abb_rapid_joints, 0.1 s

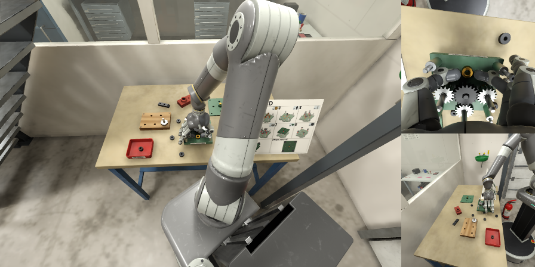R joints 57 27 33 128 -29 45 -82, 403 -161 66, -9 11 -99, 52 85 5, 26, tips 0 -27 157, 30 95 177, 0 22 160, -30 94 176. Torso joints 817. Base. Head -36 55. Camera -1 114 795, 46 -34 -82, -59 -81 0
MoveAbsJ [56.8,26.7,32.8,127.6,-29.0,44.7,-81.6], vmax, fine, tool0;
g_MoveTo 26.2;
Set_thumb [0.0,-27.2,157.1];
Set_index [30.3,94.9,176.5];
Set_middle [0.0,22.4,159.9];
Set_ring [-30.3,94.2,176.3];
Set_torso [816.6];
Set_base [0.0,0.0,0.0];
Set_head [-36.1,55.0];

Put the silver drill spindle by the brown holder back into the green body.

MoveAbsJ [58.1,23.5,34.9,126.7,-27.3,49.1,-84.6], vmax, fine, tool0;
g_MoveTo 22.2;
Set_thumb [0.0,-24.2,157.1];
Set_index [30.3,122.9,158.5];
Set_middle [0.0,18.4,158.9];
Set_ring [-30.3,123.2,158.3];
